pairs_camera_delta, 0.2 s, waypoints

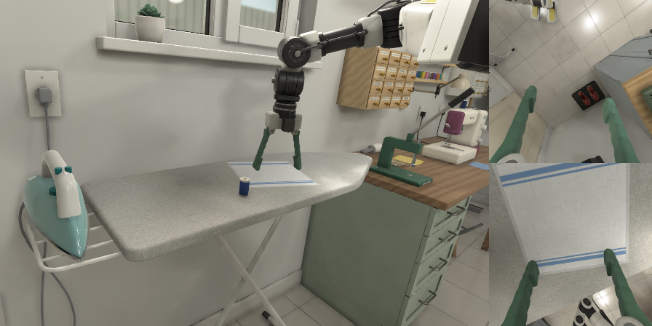R 101 8 955, -9 95 31, 95 -1 31, 122. L -124 106 -128, -9 95 31, -10 30 -95, 124. Camera 1222, 9 -95 -31

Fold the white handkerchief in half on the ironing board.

R: position x=+5 y=+22 z=+14 | L: position x=+0 y=+0 z=+0 rotation rx=+0.0 ry=+0.0 rz=-0.1
